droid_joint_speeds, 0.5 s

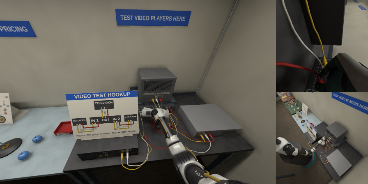R joints 22 21 80 58 -50 -100, 627 -315 45, 73 -18 -66, 32 94 10, 2, tips 15 35 125, 16 59 126, 6 44 74, -10 40 66, -21 39 60. Torso joints 367. Base. Head -21 32. Camera 87 -37 688, 77 -31 -56, -37 -93 1

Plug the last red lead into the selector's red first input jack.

[0.00, 0.00, 0.00, 0.00, 0.00, 0.00, 1.00, 0.004, 0.030, -0.012, 0.005, -0.029, -0.012, 0.000, 0.000, -0.008, 0.000, 0.000, -0.008, 0.002, 0.000, -0.007, 0.000, 0.000, 0.000, 0.000, 0.00, 0.00]
